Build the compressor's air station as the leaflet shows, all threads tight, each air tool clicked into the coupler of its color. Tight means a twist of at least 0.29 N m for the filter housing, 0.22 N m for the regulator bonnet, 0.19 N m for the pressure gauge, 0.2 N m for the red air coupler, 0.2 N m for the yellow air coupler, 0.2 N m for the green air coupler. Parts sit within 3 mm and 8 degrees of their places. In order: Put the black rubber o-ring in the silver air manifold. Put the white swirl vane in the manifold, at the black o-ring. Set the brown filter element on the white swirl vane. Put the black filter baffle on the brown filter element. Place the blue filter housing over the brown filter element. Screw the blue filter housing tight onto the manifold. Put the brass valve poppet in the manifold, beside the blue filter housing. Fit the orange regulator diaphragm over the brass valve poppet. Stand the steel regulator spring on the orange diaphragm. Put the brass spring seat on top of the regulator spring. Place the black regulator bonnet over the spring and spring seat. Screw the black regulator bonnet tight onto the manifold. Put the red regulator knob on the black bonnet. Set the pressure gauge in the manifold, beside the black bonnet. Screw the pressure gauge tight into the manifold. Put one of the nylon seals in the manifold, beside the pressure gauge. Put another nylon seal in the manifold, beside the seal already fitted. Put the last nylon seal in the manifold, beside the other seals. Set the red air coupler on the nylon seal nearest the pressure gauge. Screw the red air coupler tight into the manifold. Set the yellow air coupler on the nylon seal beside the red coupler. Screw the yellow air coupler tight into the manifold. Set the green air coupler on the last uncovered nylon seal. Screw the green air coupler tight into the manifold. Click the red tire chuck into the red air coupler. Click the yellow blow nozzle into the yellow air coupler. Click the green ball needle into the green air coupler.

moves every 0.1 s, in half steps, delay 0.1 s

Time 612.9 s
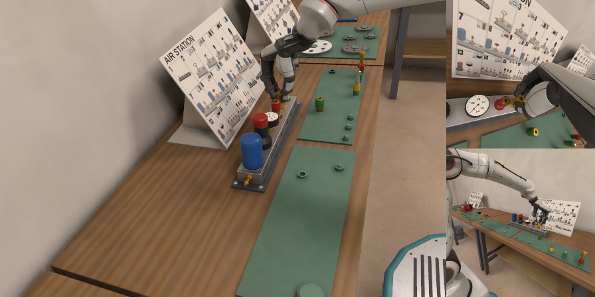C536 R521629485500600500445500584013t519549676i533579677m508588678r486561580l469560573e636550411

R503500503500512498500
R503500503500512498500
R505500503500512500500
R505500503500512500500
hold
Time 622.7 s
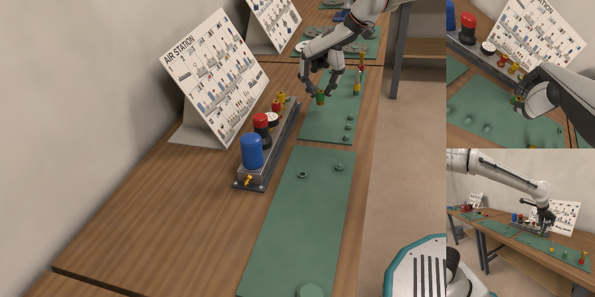C536 R552632490501600500407501536016t522546676i533585678m508582678r486561580l469559572e650548405

R480482509500482500500
R471484509500474500500
R464482511499468502500
R460480512499466502500
R458480514498464500500
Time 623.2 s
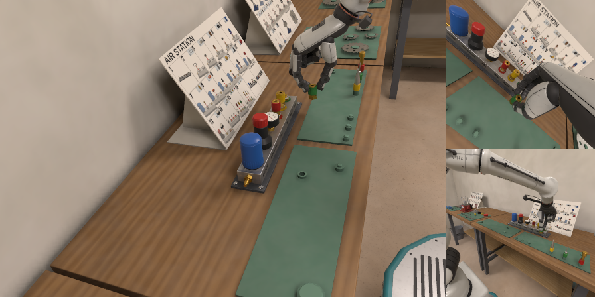C536 R545627492501600500401501517016t522546676i533585678m509582678r486561580l469559572e644549412

R456478513498462500500
R456478513498462500500
R460478512500466502500
R462480511499466502500
R467486510498470500500
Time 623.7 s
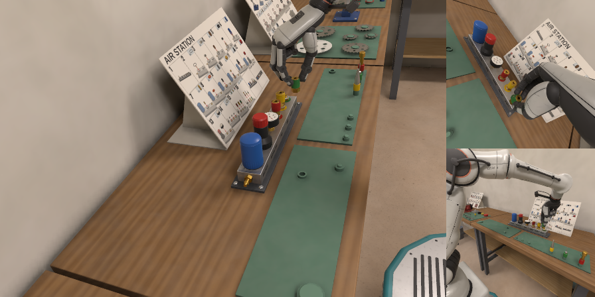C536 R533622495501600501402501482016t522546676i533585678m509582678r486561580l469559572e631555427

R471496509498476500500
R481510505500484500500
R492526502500492500500
R500524498
R502512500
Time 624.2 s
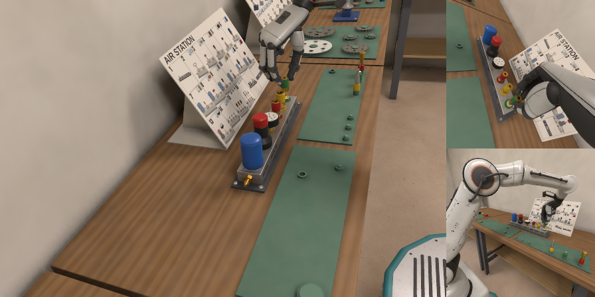C536 R527623497502600500407502463016t522546676i533585678m509582678r486561580l469559572e623561437

hold
hold
hold
R502502500
R502506500
R502508500
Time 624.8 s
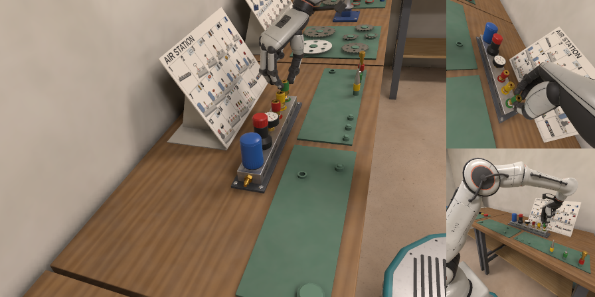C536 R527625497501600500407501463016t522546676i533585678m509582678r486561580l469559572e623561437

R502508500
hold
hold
R501502498500532500500t500516495i499494498m500490495
R501502498500566500500t500517495i499493498
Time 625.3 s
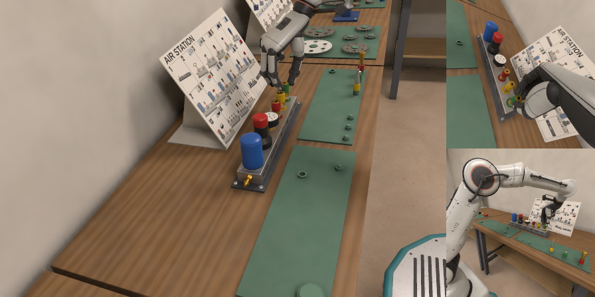C536 R527627497501600500407501463016t522546676i533585677m509582678r486561580l469559572e623561437

R501502498500576502500
R501502498502568501500t502518495
R501502498502562501500
R501502498502558501500
R500502498504556499500
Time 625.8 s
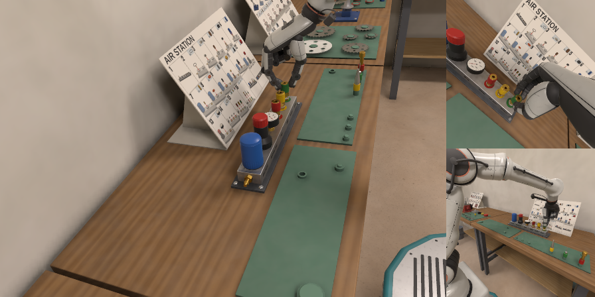C536 R527627498501600499403501523016t521546676i534584677m509582677r486561580l469559572e633553422

R500502498503554497500
R500502498502552500500t502517495i499495498
R500502498502554500500
R499502496502554500500
R499502496502554500500
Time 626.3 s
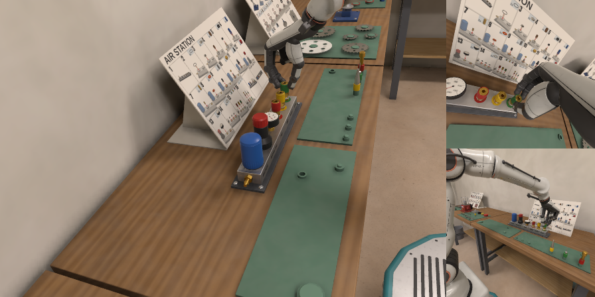C536 R527627498500600498427501568016t521546676i534584677m509582677r486561580l469559572e636551415

R500502498501556498500t503518495i498494499m499490496
R500502498501562498500
R498502499501570498500
R498502499501564498500t502511497i499496498m500494497
R498502499501538498500t500502499i500499499m500499499
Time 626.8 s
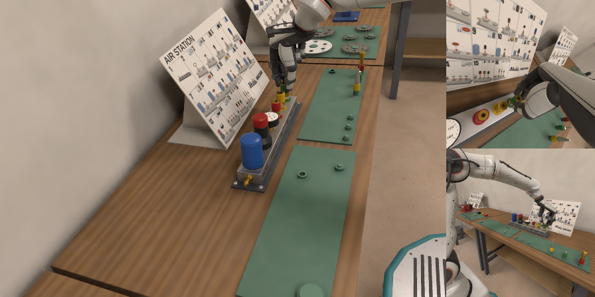C536 R527627498499600499475501597016t521546676i533585678m509582677r486561580l469559572e630552415

R498504499501516498500t500499500i500501500m500501500
R500502500500506498500t501499500i500502500m500502500
R500502500500490498500t501499500i500503500m500502500
R500500500500456498500t501498500i500503500m500503500
R502498500500428500500t501497500i500503500m500503500
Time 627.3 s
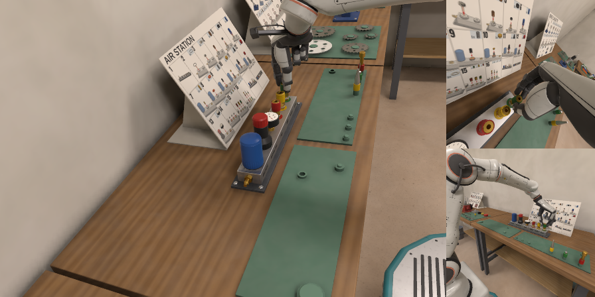C536 R527627498500600499490501599021t520543676i533587677m509584677r486561580l469559572e626553416

R504496499500426502500m500503500
R504496499499438504500t500499500m500504500r500499502l500499502
R504496499499444504500t500501500i500501500m500504500l501498505
R504496499499446502500r500498509l502496506
R502496500499448502500i500502501r500498506l501498507
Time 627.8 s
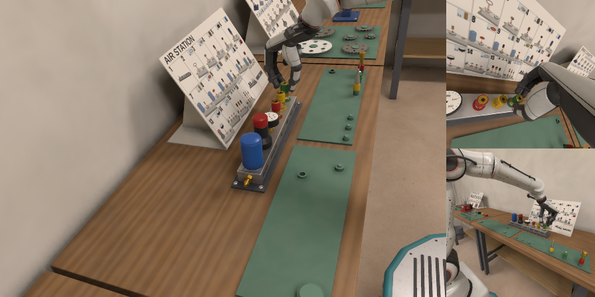C536 R527628497502600499435502576027t521541676i533590677m509590677r486560581l469558574e635551415

R502496501499448504500
R502496501499448504500r500500503l500500505
R502496501499446502500r500500503l501500503
R502496500499444502500r500500503l501500503
R502498500499442502500r500500503
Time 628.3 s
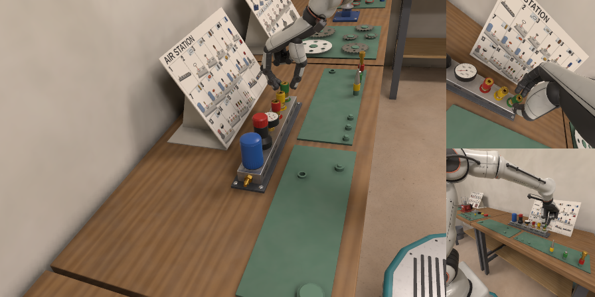C536 R527627497502600501406501535028t521542676i533592678m509591677r486558590l469556583e634552419

R500498500498440500500
R500498500496432499500r500499502
R502498500496430501500t500501501i500498500
R502498501496452501500t500504501i500495500m500496501
R502498500496478499500t500505500i500495500
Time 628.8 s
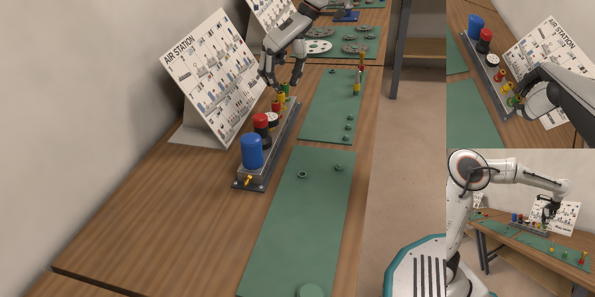C536 R527627497501600502403501475028t521542677i533591678m509591677r486557593l470556585e626558432

R501498498498494499500t500507499i500494499m500495500
R501498498498498500500t500504499i500498499m500499499
R501498498498498500500t501510497i499495498m500496498r500501497l500500498
Rt502516495i499493498m500494497r500500496l501500496
R501498498500524500500t502516495r500500496
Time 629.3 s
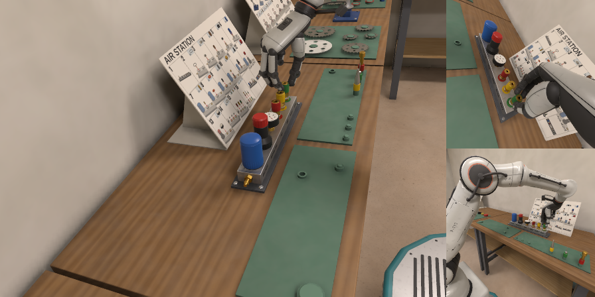C536 R527627497501600500406501465018t521547677i533586678m509586677r486557593l470556584e624560436

R501496498502556500500t502517495i499492498m500494498r500500496l501501496
R501496498502570500500t503519494i498491497m499493497r500500496l501501496
R501496498502568501500t503520494i498490497m499492497r500501496
R499496496502564501500r500501496l500501497
R500498498502558501500r500501496l500501497
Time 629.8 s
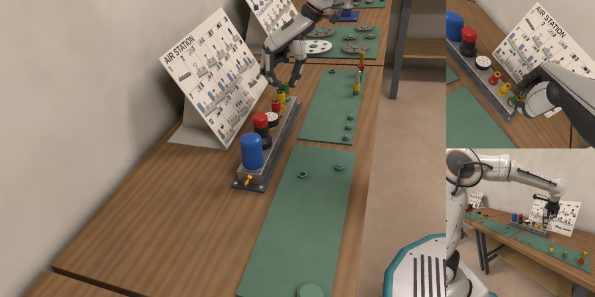C536 R527627497501600499400502510016t521548676i533586678m508585677r486557586l470557578e631554425

R500496498502556501500r500501496l500501497
R500498498504554499500t503519494i499491497m500494498l500501497
R500498498504554499500t503518494r499502498
R500498498504552499500i498492498m500495498r499502498l500501498
R500498498502552500500t503517495
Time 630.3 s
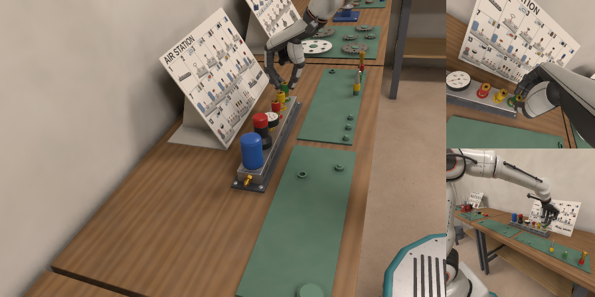C536 R527627497501600498419501559016t521548676i534585678m509585677r486559581l469559573e636551416

R500498498502552500500r500502499
R500498498501552498500t502516495i499492497m500495498
R498498499501562498500
R498498499501572498500
R498498500503566497500t502510498i499495499m500497499
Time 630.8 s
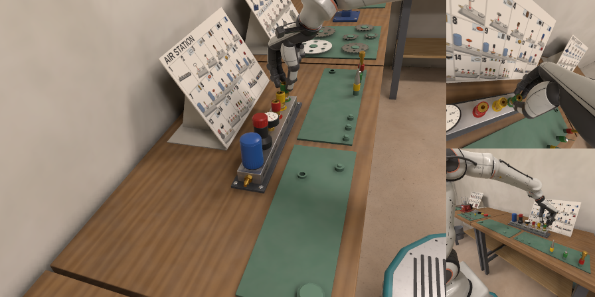C536 R527627497500600498460501592016t521548676i534586678m509585677r486561579l469559572e633551414

R498498500503540497500t501502500i500499500m500499500
R500498500501516498500t501500500i500501500m500501500
R500498500500506498500t501499500i500502500m500501500
R500498500500494498500t501499499i500503500m500502499
R502500500500460498500t501498499i500503500m500503499
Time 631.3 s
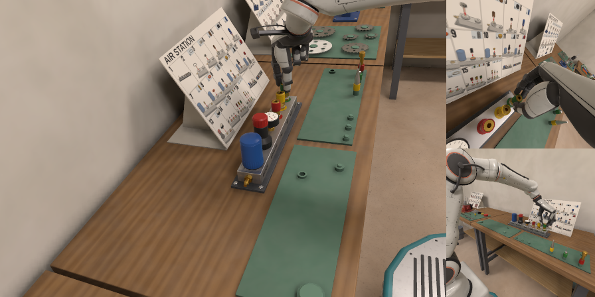C536 R527627498500600499492501600020t520546677i534587678m509586678r486561579l469559572e626553416

R504500499500430500500t501497500i500503500m500504500
R504498501500426502500t500497500
R504496501499438502500t500498500r500497504l501498505
R504496499499444502500i500501500r500496505l500498505
R502496500499446504500r500498508l501498508
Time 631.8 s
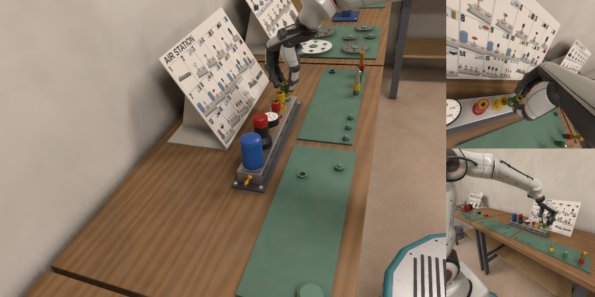C536 R527627497502600499444502583027t521542676i534591678m509591677r486560580l469559573e634551414

R502498501499448504500r500499505l501499506
R504498501499448502500r500500504l500500504
R502498501499448502500r500500503l500500502
R502498501499446502500r500500503l500500502
R502498500499444502500r500500503l501499503
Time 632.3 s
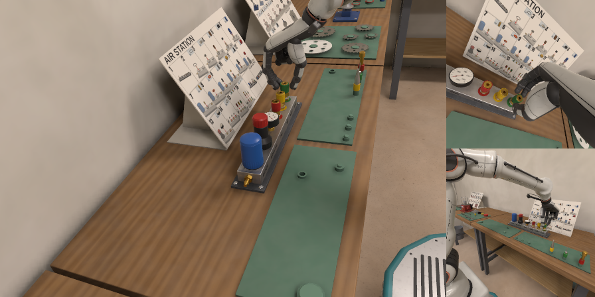C536 R527627497502600500411502545028t521542676i534591678m509591677r486558589l469557582e635551417

R502498500499444502500r500500503l501499502
R502500500496442501500
R502500501496434501500
R500500502496428501500i500499500
R500498500496448501500t501504500i500495500m500496500
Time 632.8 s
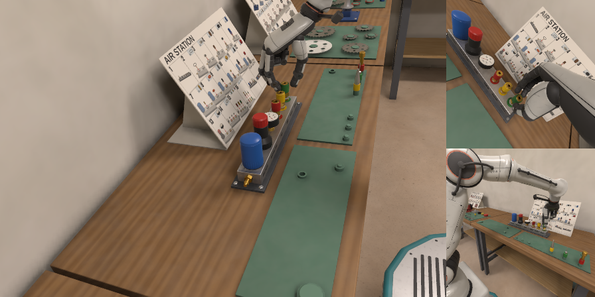C536 R527627497501600501401501490028t521542676i534591678m509591677r486557593l470556584e629556428

R501500498496476499500
R503498497498492499500i500495500m500496501
Rt500503500i500496500m500496500
R502500500500498500500t500499500i500499500m500501500
R502498500500498500500t501506499i499497499m500497499r500500499l500500499
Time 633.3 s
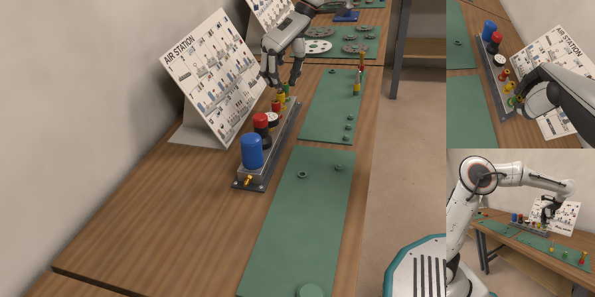C536 R527627497501600500406501465019t521545676i534586678m509586678r486557593l470556584e624560435

R502498500500520500500t501516495i498492497m500493496r500500496l500500497
R502498500500554500500t502520494i498490497m500490496l501501496
R501498498500572500500t501516495i498492497m500493497r500500496l501501496
R501498498502568501500t502517495i498490497m499492497r500500496l501501496
R501496498502562501500t502520493i498489496m499491496r499500496
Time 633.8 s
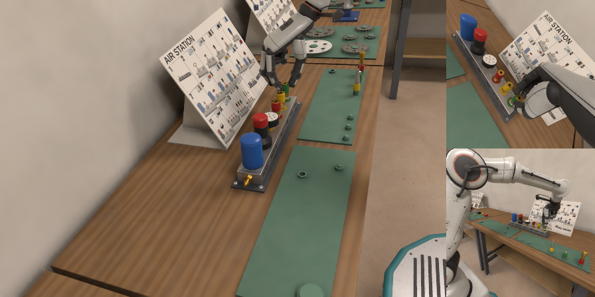C536 R527627497502600499400502497016t521548676i534585678m509585677r486557589l470556580e629555428

R501496498502560501500t503521493r499501496l500501497
R500496498504556501500r500501496l500501497
R500498498504552499500r500501496l500501497
R500498498502552500500
R500498500502552500500r499501497l500501497
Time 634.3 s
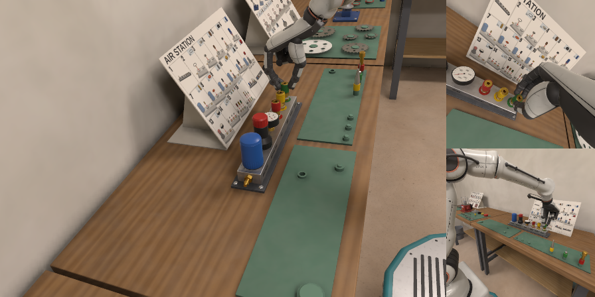C536 R527627497501600499413501550015t521548676i534584678m508585677r486558583l469558575e635551417

R500498498504552499500
R500498498503552497500t502520494m500492497r500502498l500501498
R500498500501554498500
R500498500501560498500
R500498500501570498500
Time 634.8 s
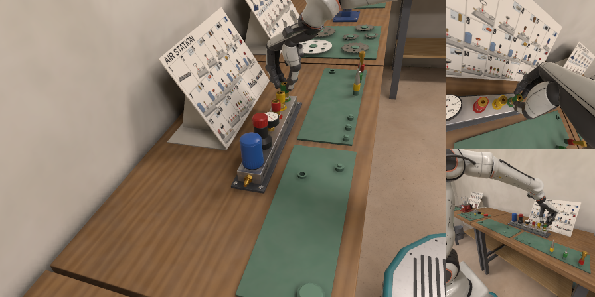C536 R527627497500600498448501585015t521548676i534584678m508585677r486560579l469559572e635551414

R500498500501568498500t502514496i498493498m500494498
R500498500501542498500t501504499i499498499m500498499
R500498500501518498500t500499500i500501500m500501500
R502498501501506498500t500499500i500501500m500501500
R502498501500504498500t500499500i500502500m500502500
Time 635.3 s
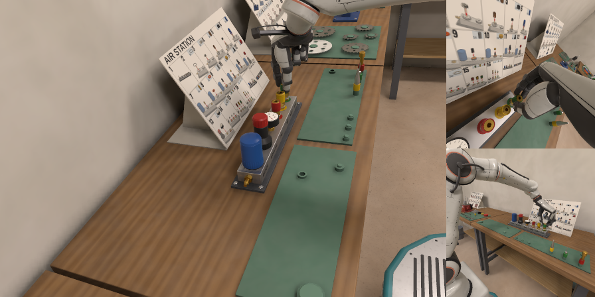C536 R527627498499600499491501600018t520546676i534585678m508585677r486560579l469559572e627553416

Rt500499500i500503500m500503500
Rt501498500i500503500m500503500
Rt501498499
hold
Rt500499500i500501500m500501500r500498503l500499502
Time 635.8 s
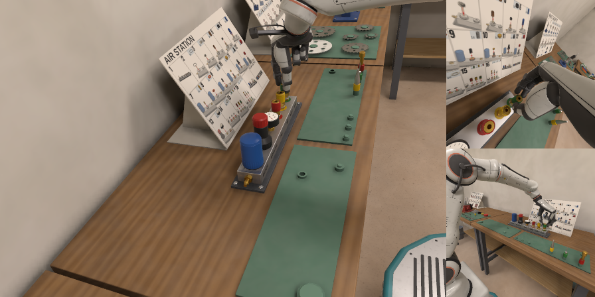C536 R527627498500600499493501600025t521543676i534589678m508589677r486560579l469559572e626554416

Ri500502500m500502500r500498508l501497508
Rr500498507l501498505
R504498499l502497505
Rr500500503l501498504
Rr500500503l501498504
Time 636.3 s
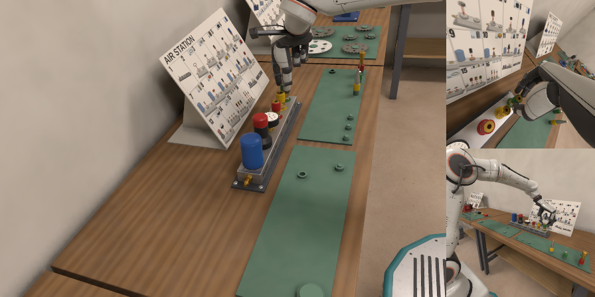C536 R527627498500600499493501600028t521542676i534591678m509591677r486558587l469556578e626553416

Rt500499500r500500503
Rr500500503l500500502
R502498500500478500500r500500503
R501500498500444500500r500500503l500501502
R504498499500426500500
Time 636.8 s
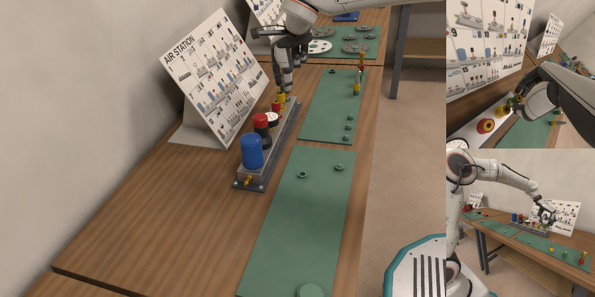C536 R527627498501600499487501599029t521541676i534591678m508591677r486557592l470554583e627553416

R504496499500430502500
R502496500499440504500
R502496501499444504500
R502498501499446502500
R502496501499448502500
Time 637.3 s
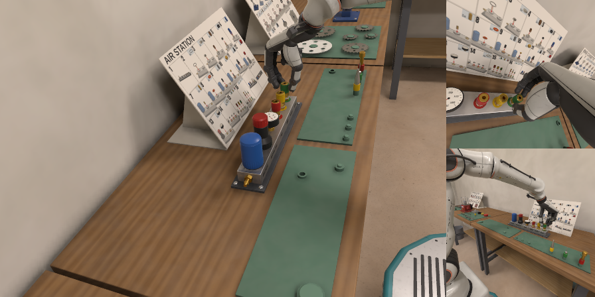C536 R527627497502600499432502574029t521541676i534591678m508591677r486557594l470555585e635551415

R502496501499448504500
R502496501499448504500
R500498502499446502500
R500498500499444502500
R500500500499442502500
